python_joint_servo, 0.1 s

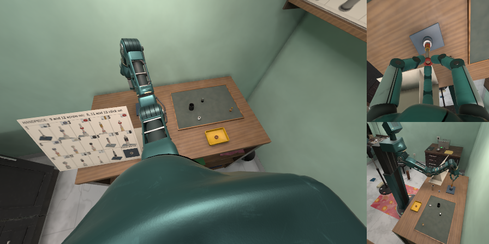R joints 1 58 74 20 -96 157, 669 23 1012, 0 0 -100, -86 -51 0, 15, tips 0 -16 152, 14 8 152, -14 8 152. Torso joints 614. Base. Camera 98 -25 1493, 48 -19 -86, -36 -93 0
arm.servo_j([0.026, 1.005, 1.296, 0.352, -1.674, 2.734])
arm.gripper.move(0.015)
arm.move_thumb(0.000, -0.016, 0.152)
arm.move_index(0.014, 0.008, 0.152)
arm.move_middle(-0.014, 0.008, 0.152)
torso.move(0.614)
base.move(0.000, 0.000, 0.000)

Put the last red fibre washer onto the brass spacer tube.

arm.servo_j([0.024, 0.978, 1.294, 0.350, -1.645, 2.725])
arm.gripper.move(0.000)
arm.move_thumb(0.000, -0.007, 0.148)
arm.move_index(0.002, 0.001, 0.146)
arm.move_middle(0.000, 0.000, 0.145)
